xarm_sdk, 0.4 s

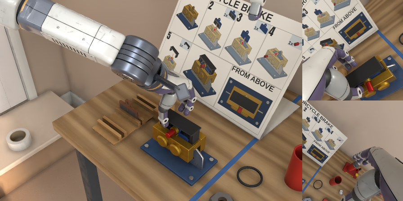R 622 -66 1319, 0 0 -100, 100 0 0, 96, tips 15 -12 123, 21 106 124, 4 106 125, -13 107 122, -28 104 102. L 609 106 988, -1 3 -100, -100 5 1, 47, tips 15 -16 124, 24 -77 125, 6 -78 125, -10 -40 66, -21 -39 59. Camera 131 -275 1554, 55 52 -65, 68 -74 -2
right.set_servo_cartesian([621.6, -65.6, 1319.1, 180.0, 0.0, 90.0])
right.set_gripper_position(850)
right.move_thumb(14.9, -11.9, 123.1)
right.move_index(21.1, 105.6, 124.2)
right.move_middle(3.9, 106.2, 125.3)
right.move_ring(-12.6, 106.7, 121.6)
right.move_little(-28.1, 104.4, 102.2)
left.set_servo_cartesian([608.9, 106.3, 988.3, 179.3, 1.7, -93.0])
left.set_gripper_position(413)
left.move_thumb(15.2, -16.0, 124.2)
left.move_index(23.8, -77.2, 125.2)
left.move_middle(6.1, -78.0, 125.2)
left.move_ring(-9.8, -40.4, 65.6)
left.move_little(-21.3, -39.4, 59.2)

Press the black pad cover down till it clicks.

right.set_servo_cartesian([621.7, -65.6, 1319.3, 180.0, 0.0, 90.0])
left.set_servo_cartesian([610.1, 105.0, 997.0, 179.5, 0.5, -92.3])
left.set_gripper_position(418)
left.move_thumb(15.2, -16.1, 124.3)
left.move_index(23.7, -77.8, 125.1)
left.move_middle(6.0, -78.1, 124.9)
left.move_ring(-9.9, -40.9, 65.1)
left.move_little(-21.1, -39.4, 59.2)
